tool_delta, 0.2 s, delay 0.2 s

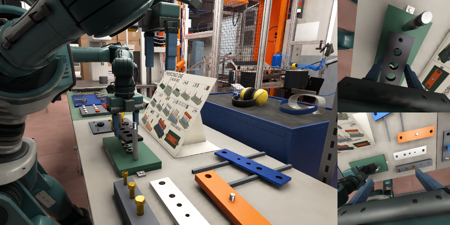R -23 18 522, -1 100 0, 44 1 -90, 110. L -140 248 691, 0 100 1, 85 -1 53, 56. Base. Camera 337, 0 25 97, 100 -1 0

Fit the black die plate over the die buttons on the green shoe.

R500500500 L501500527500500511486
